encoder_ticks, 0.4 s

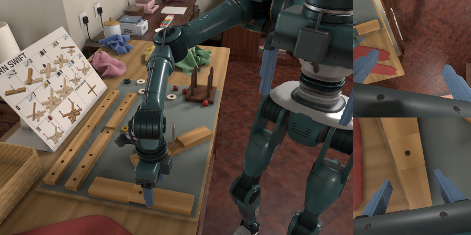R joints 72 24 -85 61 77 -80 -81, 572 -168 62, -1 1 -100, -88 -48 0, 72. L joints 118 21 -95 72 -67 102 -127, 503 98 416, 0 0 -100, 0 100 0, 110. Torso joints 479. Base. Camera 890 199 645, -59 -54 -59, -67 74 0
2869,2317,1082,2742,2926,1134,1128,72,3388,2282,969,2871,1290,3214,606,110,479,0,0,2048

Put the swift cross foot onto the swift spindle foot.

2860,2321,1079,2746,2917,1147,1132,72,3388,2282,969,2871,1290,3214,606,110,479,0,0,2048
